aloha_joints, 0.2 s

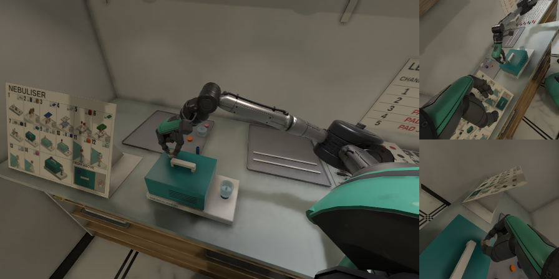R joints 67 59 -57 115 75 -64 7, 495 -142 959, 1 2 -100, 72 69 2, 4, tips 16 33 124, 16 59 126, 7 45 62, -10 43 56, -22 42 51. L joints 86 43 -36 88 99 -104 -25, 494 194 1178, -2 0 -100, -31 95 1, 38, tips 15 -20 124, 24 -73 125, 6 -73 125, -10 -40 66, -22 -39 59. Torso joints 245. Base. Head -31 33. Camera 131 -45 1309, 65 -43 -63, -50 -86 6
[1.505, 0.757, -0.629, 1.538, 1.722, -1.816, -0.433, 0.39, 0.015, -0.020, 0.124, 0.024, -0.073, 0.125, 0.006, -0.073, 0.125, -0.010, -0.040, 0.066, -0.022, -0.039, 0.059, 1.162, 1.037, -0.998, 2.011, 1.309, -1.108, 0.122, 0.04, 0.016, 0.033, 0.124, 0.016, 0.059, 0.126, 0.007, 0.045, 0.062, -0.010, 0.043, 0.056, -0.022, 0.042, 0.051, 0.245, 0.000, 0.000, 0.000, -0.533, 0.579]

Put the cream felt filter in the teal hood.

[1.505, 0.757, -0.629, 1.538, 1.722, -1.817, -0.433, 0.40, 0.016, -0.020, 0.124, 0.024, -0.073, 0.125, 0.006, -0.073, 0.125, -0.010, -0.040, 0.066, -0.021, -0.039, 0.059, 1.161, 1.037, -0.999, 2.011, 1.309, -1.108, 0.122, 0.08, 0.016, 0.031, 0.124, 0.016, 0.062, 0.126, 0.007, 0.045, 0.062, -0.010, 0.043, 0.056, -0.021, 0.041, 0.051, 0.245, 0.000, 0.000, 0.000, -0.533, 0.579]
